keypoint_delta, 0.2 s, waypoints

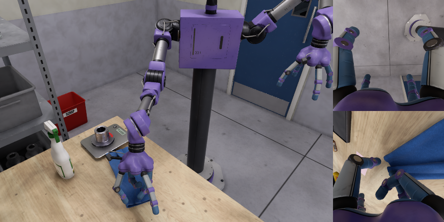R -114 773 559, -3 90 -43, 83 26 50, 38, tips 0 -42 178, -25 0 113, 0 15 179, -140 0 160. L 633 517 972, 0 100 0, -100 0 5, 195, tips 0 110 179, 110 0 179, 0 -110 179, -110 0 179. Camera 816, 0 57 82, 100 0 0

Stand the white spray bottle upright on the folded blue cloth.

R490483493497497498489498493t500500500i500500500m500500500 L500500500
